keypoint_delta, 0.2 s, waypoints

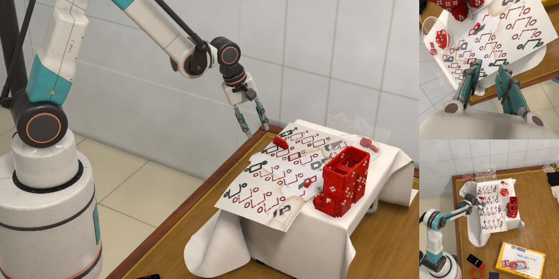R 126 1009 1628, 36 93 1, -92 36 -18, 40. Camera 1449, 0 55 84, 100 1 0

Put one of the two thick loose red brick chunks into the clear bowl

R515511542496502488499497474
